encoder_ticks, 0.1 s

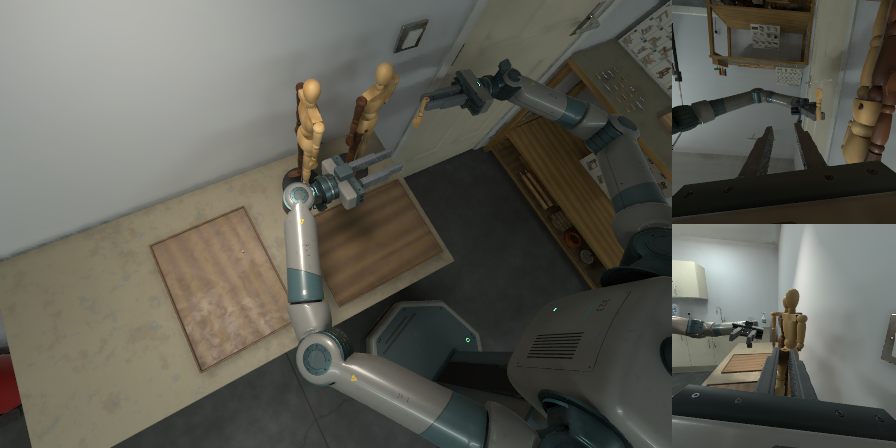R joints 53 66 -53 94 -20 39 -76, 691 -291 338, 47 88 -2, 88 -47 -13, 18. L joints 68 20 -65 68 -27 69 109, 646 -83 326, -34 -94 2, 92 -34 -22, 39. Torso joints 744. Base. Camera 530 405 1028, 14 -35 -93, -73 -66 14
2656,2794,1440,3112,1821,2497,1179,18,2820,2279,1311,2817,1739,2832,3291,39,744,0,0,2048

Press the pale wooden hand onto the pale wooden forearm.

2652,2704,1444,3007,1787,2527,1101,0,2806,2361,1326,2866,1759,2873,3291,39,745,0,0,2048
